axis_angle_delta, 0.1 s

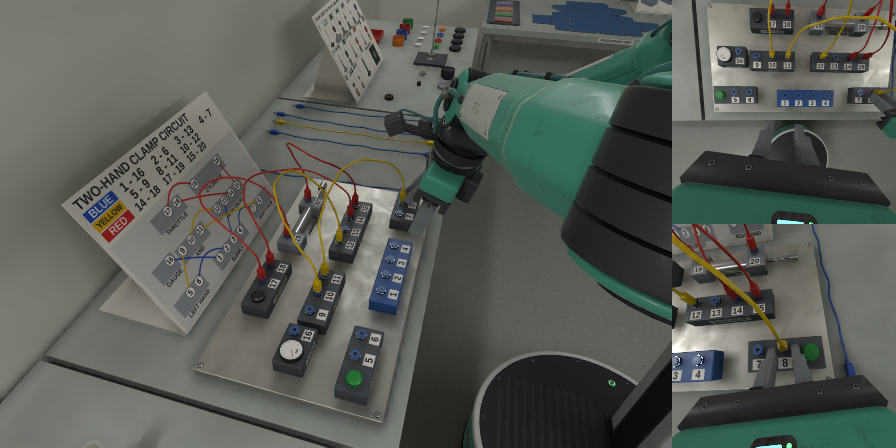R 547 -126 72, 58 6 -81, 10 -100 0, 22. L 494 161 237, 25 -5 -97, -16 -99 1, 29. Base. Camera 456 709 684, 23 -73 -65, -95 -30 -1

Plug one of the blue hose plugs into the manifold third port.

right position: -2.0 -0.4 2.4; rotation: -0.28 -0.47 0.84 1.2
left position: -1.8 -0.6 1.6; rotation: 0.20 0.92 0.34 4.4; gripper: 2.4
base: 0.0 0.0 0.0
